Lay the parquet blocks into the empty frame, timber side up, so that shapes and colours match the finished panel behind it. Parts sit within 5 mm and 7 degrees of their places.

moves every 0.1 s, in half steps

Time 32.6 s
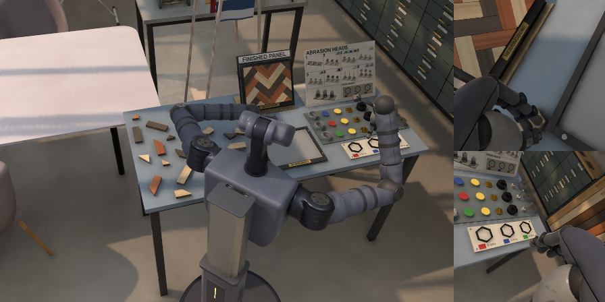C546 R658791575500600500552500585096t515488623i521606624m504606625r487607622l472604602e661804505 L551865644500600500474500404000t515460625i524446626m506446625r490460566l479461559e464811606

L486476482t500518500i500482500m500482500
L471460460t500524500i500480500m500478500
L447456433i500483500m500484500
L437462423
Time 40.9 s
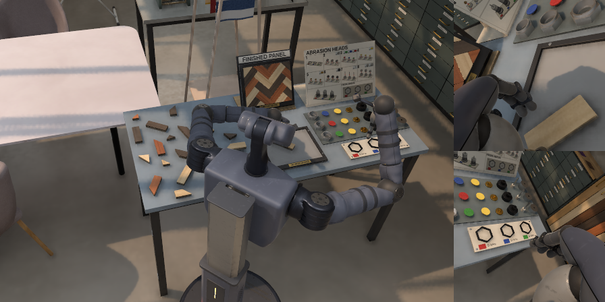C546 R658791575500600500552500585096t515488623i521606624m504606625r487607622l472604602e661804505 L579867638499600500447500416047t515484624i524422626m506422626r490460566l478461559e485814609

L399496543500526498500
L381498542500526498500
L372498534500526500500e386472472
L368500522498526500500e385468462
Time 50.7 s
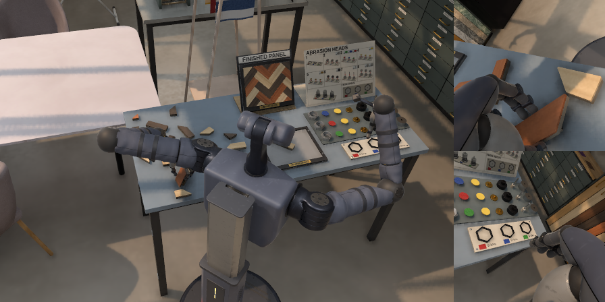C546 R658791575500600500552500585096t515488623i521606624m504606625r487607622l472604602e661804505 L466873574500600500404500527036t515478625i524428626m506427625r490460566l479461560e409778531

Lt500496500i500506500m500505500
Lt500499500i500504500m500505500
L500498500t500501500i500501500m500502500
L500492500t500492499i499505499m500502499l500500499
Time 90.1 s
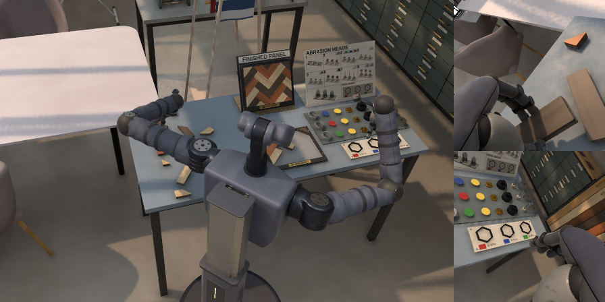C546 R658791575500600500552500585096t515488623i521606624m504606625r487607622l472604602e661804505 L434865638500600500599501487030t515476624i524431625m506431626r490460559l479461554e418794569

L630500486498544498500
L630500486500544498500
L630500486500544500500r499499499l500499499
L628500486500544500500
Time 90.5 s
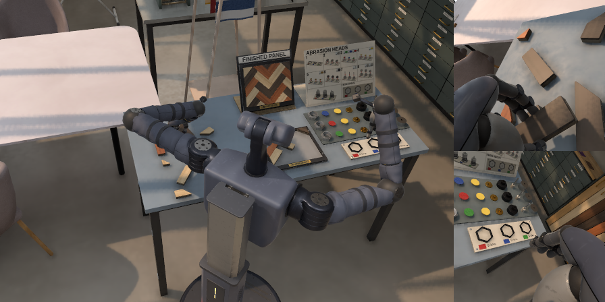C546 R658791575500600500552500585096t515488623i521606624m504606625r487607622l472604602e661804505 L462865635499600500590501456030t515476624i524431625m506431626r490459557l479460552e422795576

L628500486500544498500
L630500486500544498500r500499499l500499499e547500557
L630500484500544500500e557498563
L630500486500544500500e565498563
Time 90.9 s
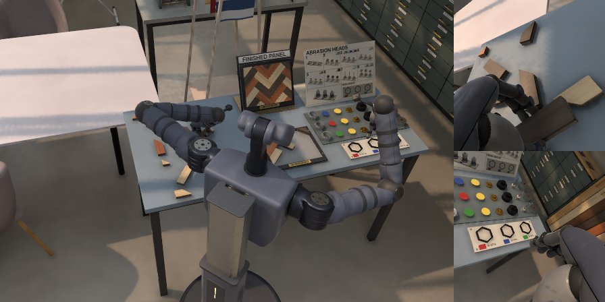C546 R658791575500600500552500585096t515488623i521606624m504606625r487607622l472604602e662804505 L489865633499600500571501429030t515476624i524431625m506431626r490458556l478458551e432795588

L628500486498544500500e569504559
L628498486498544498500e573502555
L628500486500542498500e581504553
L628500486500544498500e587500549
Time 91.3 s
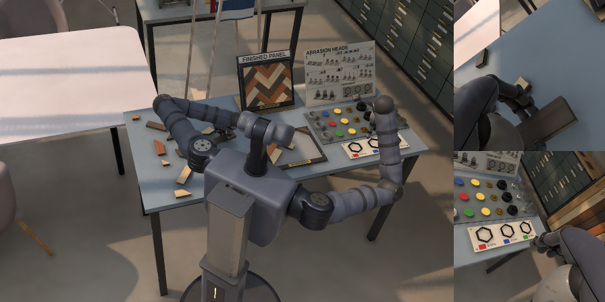C546 R658791575500600500552500585096t515488623i521606624m504606625r487607622l472604602e661804505 L517865630500600500545500411030t515476624i524431625m506431626r490458556l478458551e448796600

L630500484500544500500
L630498486500544498500
L628498486500544498500
L628500486500544498500e592498525
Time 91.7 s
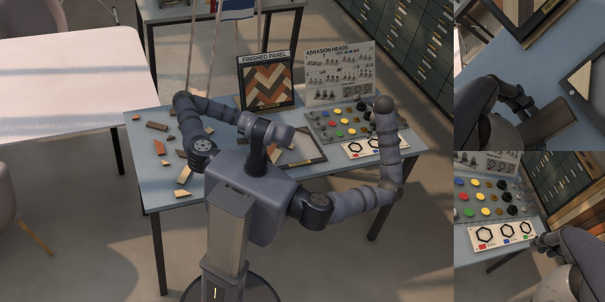C546 R658791575500600500552500585096t515488623i521606624m504606625r487607622l472604602e661804505 L544865627500600500514500401030t515476624i524431625m506431626r490458556l478458551e467796609

L628500486500544498500
L628498486500544500500
L624500486500544500500
L620500486500544498500e582496503
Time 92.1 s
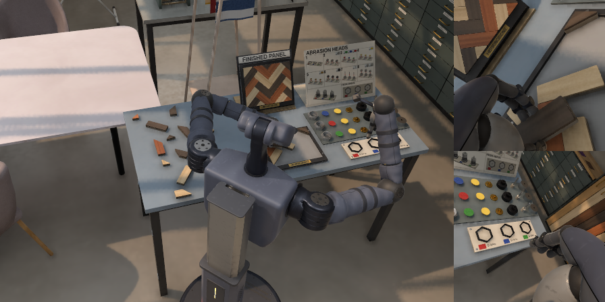C546 R658791575500600500552500585096t515488623i521606624m504606625r487607622l472604602e661804505 L571865624499600499481499402030t515476624i524431625m506431626r490458556l478458551e487797612

L604504489500542498500
L584510491502538498500
L558516495502530498500
L534518498500520498500
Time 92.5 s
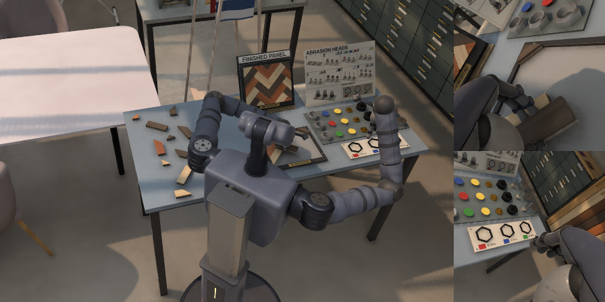C546 R658791575500600500552500585096t515488623i521606624m504606625r487607622l472604602e661804505 L588868622499600500457500410030t515476624i524431625m506431626r490458556l478458551e499797612

L516512500500510498500
L504506502500504498500
hold
hold
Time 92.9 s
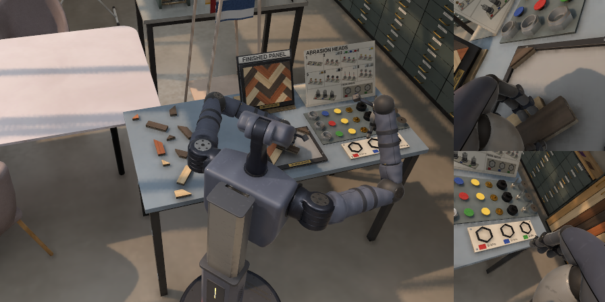C546 R658791575500600500552500585096t515488623i521606624m504606625r487607622l472604602e661804505 L589869622500600500454500411030t515476624i524431625m506431626r490458556l478458551e500799611

hold
L500504500500502500500
L500506498
L500508498
L500508500
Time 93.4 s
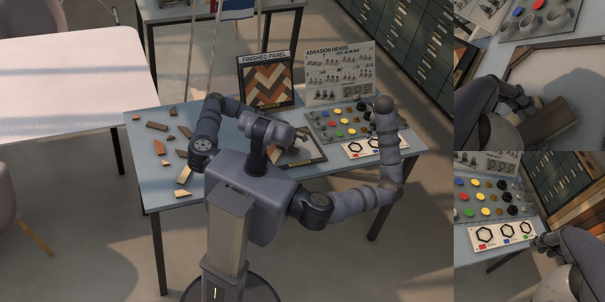C546 R658791575500600500552500585096t515488623i521606624m504606625r487607622l472604602e661804505 L589870622500600500453500412030t515476624i524431625m506431626r490458556l478458551e500799611

L498508500506500498500
L498506496512500494500
L498506494516500490500
L496504494518500490500
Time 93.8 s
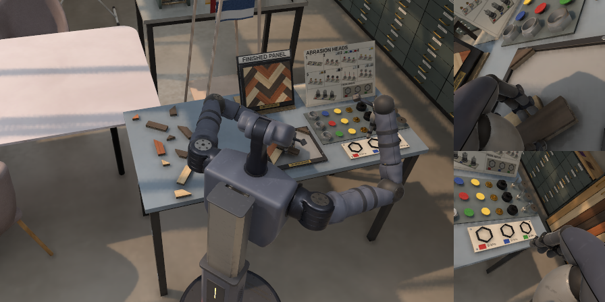C546 R658791575500600500552500585096t515488623i521606624m504606625r487607622l472604602e661804505 L589872622504600507454508412030t515476624i524431625m506431625r490458556l478458551e499801611

Lt501482496m500511496r500499499e498502500
L500500498504500498500
hold
hold
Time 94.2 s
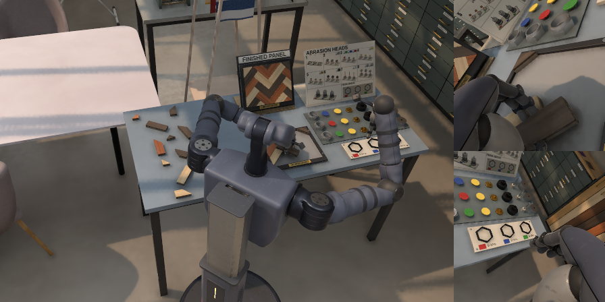C546 R658791575500600500552500585096t515488623i521606624m504606625r487607622l472604602e661804505 L589872622507599512454514412030t515477625i524431625m507431625r490457556l478458551e499802611

Lt501486497i499506499m499508497
Lt500495499i500502499m500503499
Lt500501500i500499500m500499500
Lt500502500i500498500m500498500
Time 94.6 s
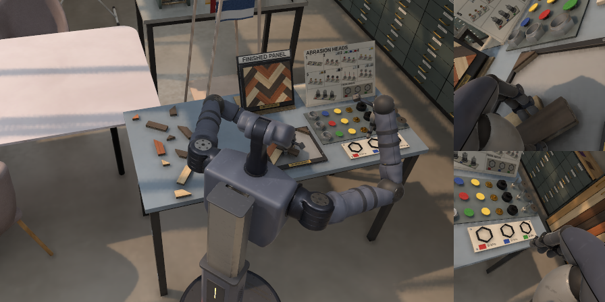C546 R658791575500600500552500585096t515488623i521606624m504606625r487607622l472604602e661804505 L589872622507599512454514412033t515478625i524430625m507430625r490457556l478458551e499802611

Lt500503500i500496500m500497500
Lt500504500i500496500m500496500
Lt500507500i500493500m500493500r500502504l500502504
Lt500505500r500501503l500501503
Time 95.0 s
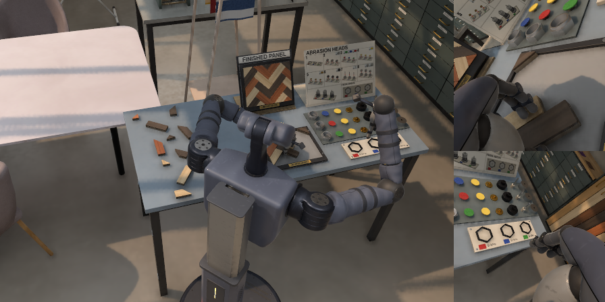C546 R658791575500600500552500585096t515488623i521606624m504606625r487607622l472604602e661804505 L589872622507599512454514412044t515484625i524424625m507424625r490458558l478459553e499802611

Lt500502500r500502507l501502506
Lr500501504
Ll500500503
L500492502492500504500r500500502l500500502
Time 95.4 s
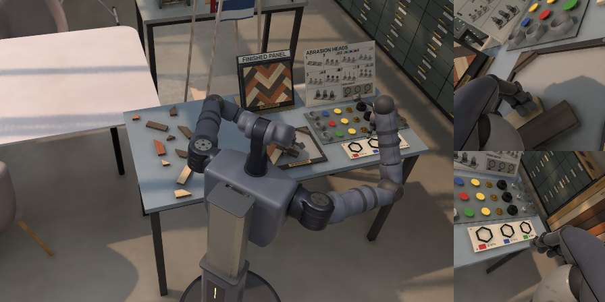C546 R658791575500600500552500585096t515488623i521606624m504606625r487607622l472604602e661804505 L589872621506599512454513412047t515484625i524422625m507422625r490460562l478460557e499802611

L498480504486500508500r500500502l500500502
L492470506484498508500r500500502
L480470506484498508500r500500502
L458480513490496506500r500500502
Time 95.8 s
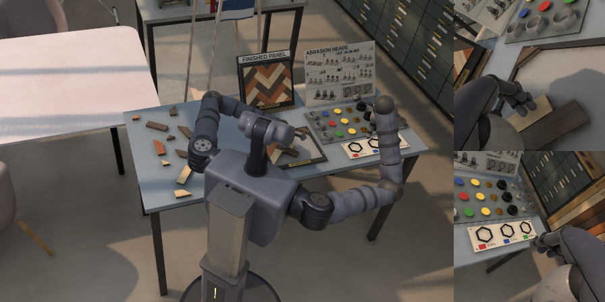C546 R658791575500600500552500585096t515488623i521606624m504606625r487607622l472604602e661804505 L586867623500600501454501411047t515484625i524422625m507422625r490460565l478461559e497798612

L436492519496494502500e444488503
L408498525500492500500e418490499
Re500504500 L388500532500492500500e394490492
L376502534500494500500e386490486
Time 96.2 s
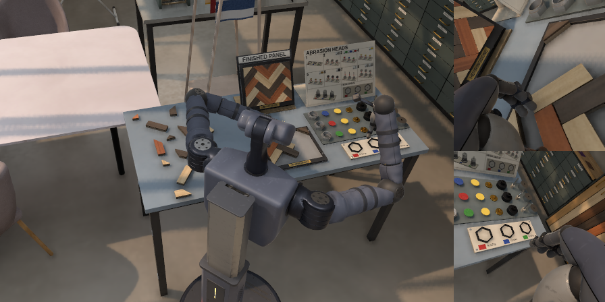C546 R658791575500600500552500586096t515488623i521606624m504606625r487607622l472604602e661804505 L566866628500600500459500409047t515484625i524422625m507422625r490460566l478461559e481795612

L376500534500494500500
L378496534500494500500
L376500534500494500500
L376502532498492500500e393494450
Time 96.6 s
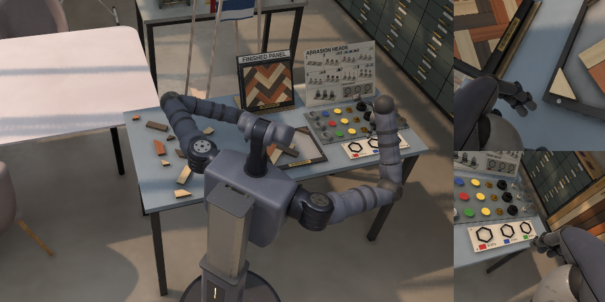C546 R658791575500600500552500586096t515488623i521606624m504606625r487607622l472604602e661804506 L539866635500600500463501407047t515484625i524422625m507422625r490460566l478461559e455795604

L376500532498492500500e403494443
L378500534500494502500e409496439
L376502534500494502500e415500433
L378498536500492500500
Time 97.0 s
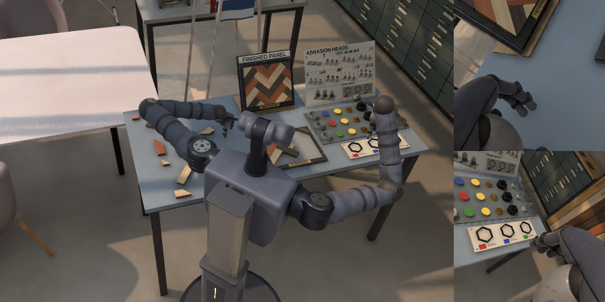C546 R658791575500600500552500585096t515488623i521606624m504606625r487607622l472604602e661804505 L513866642500600500468500405047t515484625i524422625m507422625r490460566l478461559e435794591

L376500534500492500500
L376500534500494500500
L376500534500494500500
L378500534500492500500
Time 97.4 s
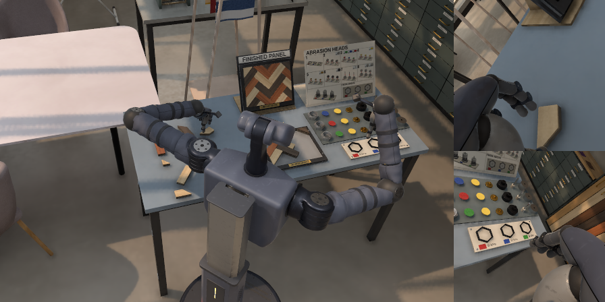C546 R658791575500600500552500585096t515488623i521606624m504606625r487607622l472604602e661804505 L487866649500600500473500404047t515484625i524422625m507422625r490460566l478461559e423794577

L378500534500492500500
L376500536500492502500e475504456
L376500534500494502500e481506462
L378498534502494500500e486506470
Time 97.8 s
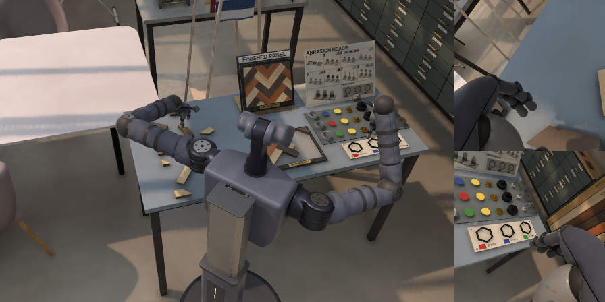C546 R658791575500600500552500585096t515488623i521606624m504606625r487607622l472604602e661804506 L460866657500600499478499402047t515484625i524422625m507422625r490460566l478461559e417795567

L376498534502492500500e490502480
L376500534500492500500e496500492
L378500534500494500500e502504502
L378500534500494502500
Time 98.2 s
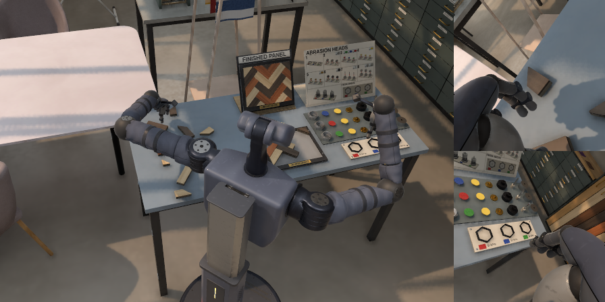C546 R658791575500600500552500585096t515488623i521606624m504606625r487607622l472604602e661804506 L434866664501600500483500401047t515484625i524422625m507422625r490460566l478461559e416796565

L378500534500494502500
L382504532500494502500
L390508530500492500500
L410516525
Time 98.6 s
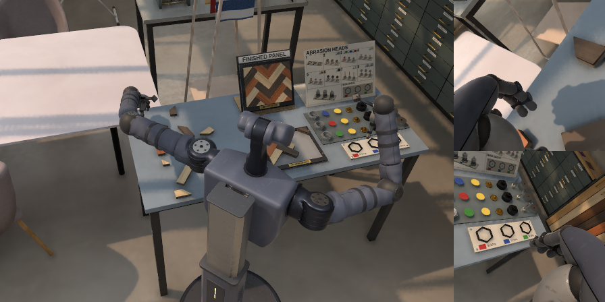C546 R658791575500600500552500585096t515488623i521606624m504606625r487607622l472604602e661804506 L410867670501600499488499401047t515484625i524422625m507422625r490460566l478461559e420795572

L430520521502494502500
L452518515
L472516508
L488510502
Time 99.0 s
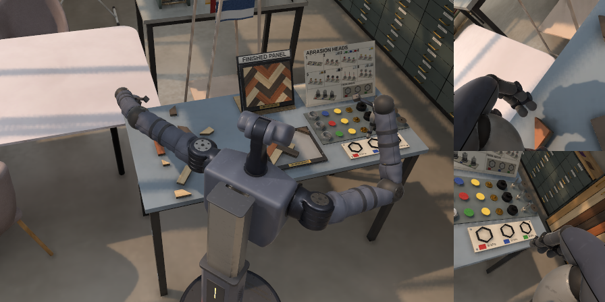C546 R658791575500600500552500585096t515488623i521606624m504606625r487607622l472604602e661804506 L401871673500600500490500400047t515484625i524422625m507422625r490460566l478461559e426796581

L498504500500498500500
L500500500
hold
hold
L500504500
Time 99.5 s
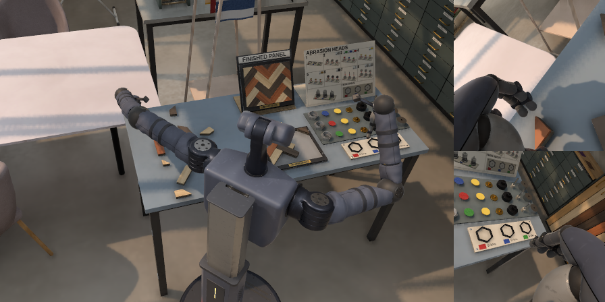C546 R658791575500600500552500585096t515488623i521606624m504606625r487607622l472604602e661804506 L401872673500600500491500400047t515484625i524422625m507422625r490460566l478461559e426796581

L500510502
L500516502
L500520500
L500518500
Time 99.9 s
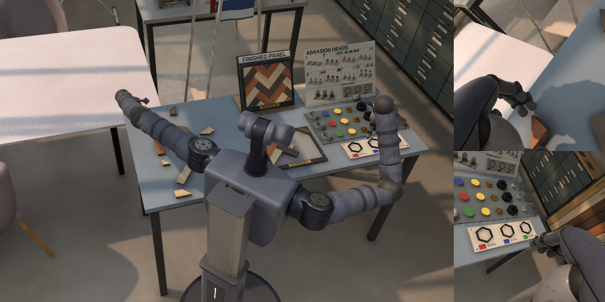C546 R658791575500600500552500585096t515488623i521606624m504606625r487607622l472604602e661804506 L401875673500600500491500400047t515484625i524422625m507422625r490460566l478461559e428798583

L500514500
hold
hold
hold
Lt500494500i500505500m500505500
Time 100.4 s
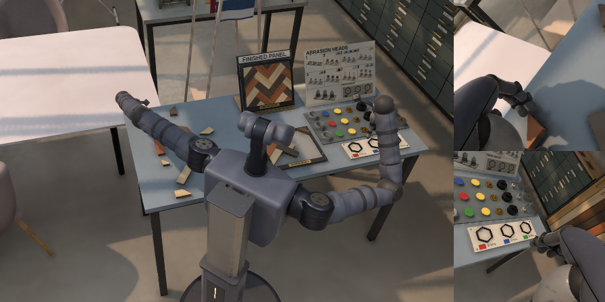C546 R658791575500600500552500585096t515488623i521606624m504606625r487607622l472604602e661804506 L401877673500600500491500400047t515484625i524422625m507422625r490460566l478461559e429799584

hold
Li500505500m500505500
Lt500494500i500505500m500505500
Li500505500m500505500
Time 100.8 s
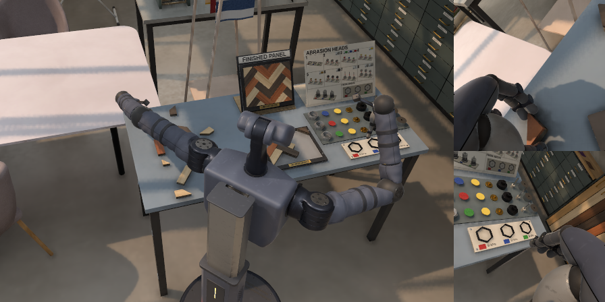C546 R658791575500600500552500585096t515488623i521606624m504606625r487607622l472604602e661804506 L401877673500600500491500400035t515478625i524428625m507428625r490460566l478461559e429799584

Lt500495500i500505500m500505500
Lt500494500i500505500m500505500
Lt500494500i500505500m500505500
Lt500494500i500506500m500506500
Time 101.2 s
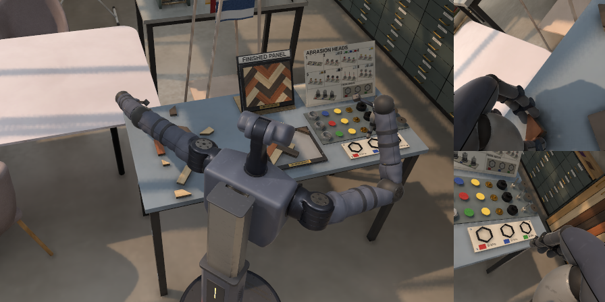C546 R658791575500600500552500585096t515488623i521606624m504606625r487607622l472604602e661804506 L401877673500600500491500400024t515473625i524434626m507434626r490460566l478461559e429799584

Lt500500499i500506500m500506500
L500494500t500500499i499507499m500507499
L500484500i499508499m500507499
L506472498500498500500i499507499m500507499
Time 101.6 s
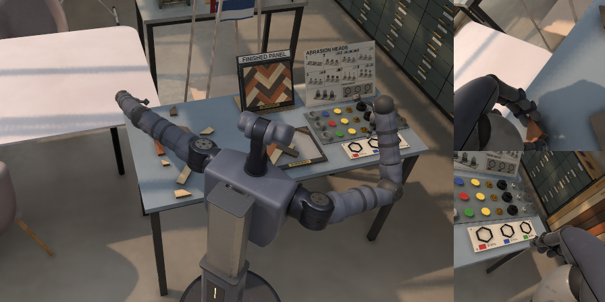C546 R658791575500600500552500585096t515488623i521606624m504606625r487607622l472604602e661804506 L401875673500600500491500400022t515476625i524440626m506439626r490460566l478461559e428798583

L516462494500494500500m500507499
L528460488500488500500i499507499m500507499
L542468483500482500500m500508499
Re502500500 L550474481500478500500i499507499e467494450
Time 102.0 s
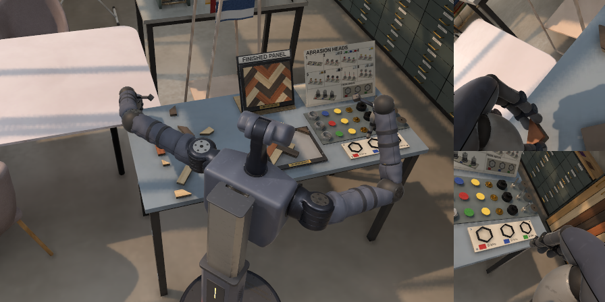C546 R658791575500600500552500585096t515488623i521606624m504606625r487607622l472604602e661804506 L407868671500600500499500400021t514479625i524443626m507443627r490460566l478461559e421795573

L568484477500476500500t501490499i499503499m499504498
L588492471500476500500t501484497i499504498m499505496r500500498l501500499
L606494466500474500500t502478495i498506497m499507495r500500497l501500497
L615498460500472500500i498508497m500509495
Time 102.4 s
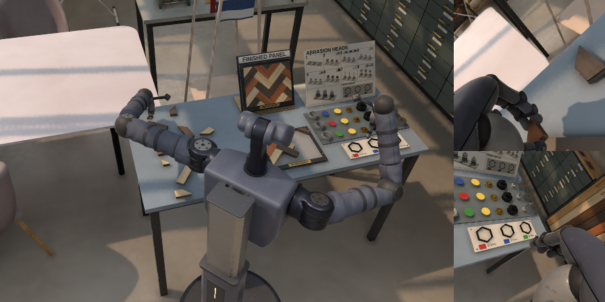C546 R658791575500600500552500585096t515488623i521606624m504606625r487607622l472604602e661804505 L424865665500600500517500401018t515476625i524444626m506443626r490460565l479461558e416793565

L621500458500470500500r500500497
L623500458500468500500r500500497l500500498
L625500458498468500500l500500498
L625502458498468500500r500500497l500499498
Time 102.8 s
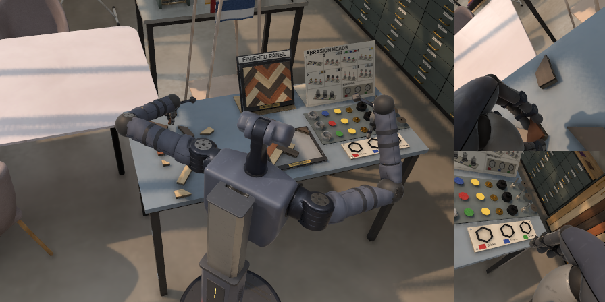C546 R658791575500600500552500585096t515488623i521606624m504606625r487607622l472604602e661804505 L450865656500600500539500408017t515475625i525444626m507443626r490460561l479461555e417793568

L625502458498470500500
L625502458498470498500r500499497l500499498
L625502456498470498500e559510581
L625504456498468500500e577508589
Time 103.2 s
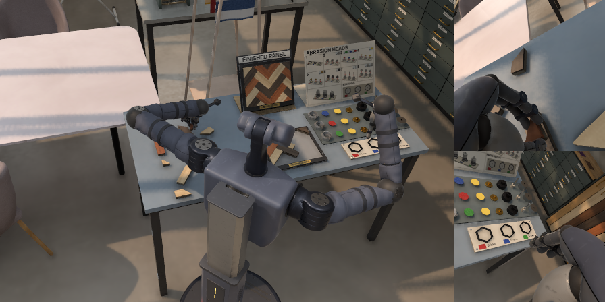C546 R658791575500600500552500585096t515488623i521606624m504606625r487607622l472604602e661804505 L477865647501600501558500419016t515475625i525444626m507443626r490459558l479459553e427795582

L625508458498468500500r499499498l500499498e591508591
L627518458498470500500e605512589
L623526458498470500500
L617530458498470500500r500498499
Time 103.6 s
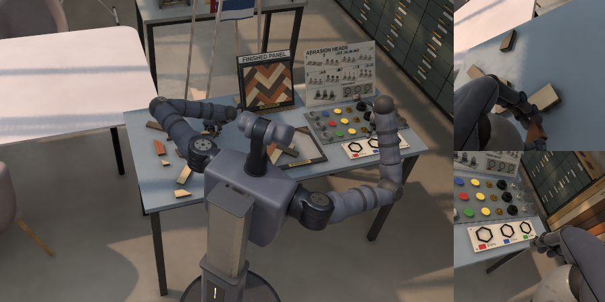C546 R658791575500600500552500585096t515488623i521606624m504606625r487607622l472604602e661804505 L503868639500600501575500434016t515475625i525444626m507443626r490458556l478458551e448798600

L603532463498470500500
L584530471498472500500
L560526479498478500500e576518523
L538520487500486500500e546514511
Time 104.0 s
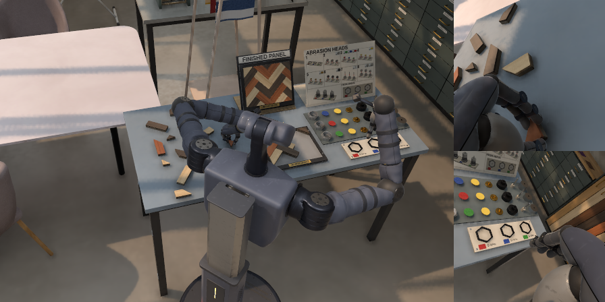C546 R658791575500600500552500585096t515488623i521606624m504606625r487607622l472604602e661804505 L521875632500600500587500450016t515475625i525444626m507443626r490457556l478458551e468804608

L520514492500492500500e526508506
L506508496e510504502
hold
hold
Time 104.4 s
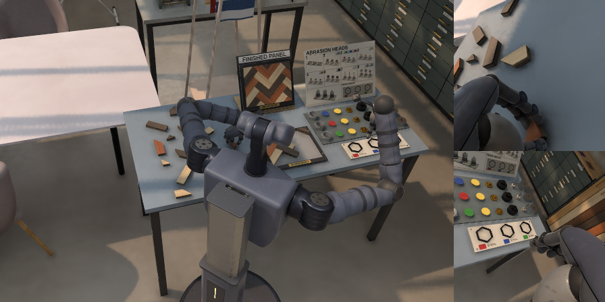C546 R658791575500600500552500585096t515488623i521606624m504606625r487607622l472604602e661804505 L524876631500600500588500453016t515474625i525444626m507442626r490457556l478458551e472805609

hold
Lt500491498i499504498m499506497
Lt500499500i500501500m500501500
Lt500501500i500499500m500499500
Lt500503500i500497500m501497500
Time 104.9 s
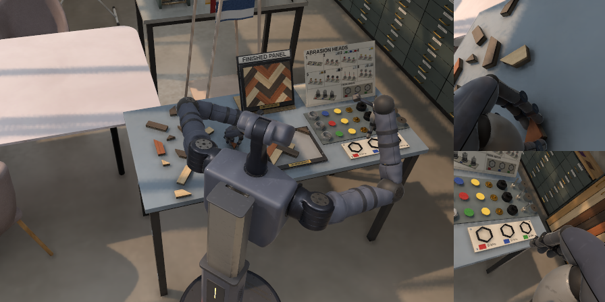C546 R658791575500600500552500585096t515488623i521606624m504606625r487607622l472604602e661804505 L524876631500600500588500453018t515476625i525443626m506442626r490457556l478458551e472805609

Lt500503500i500496500m500496500
Lt500506500i500490500m500490500r500501502l500501501
Lt500512499i499479499m500484498r500502504l500501504
Lt500509499i499480499m500482498r500503505l500501503
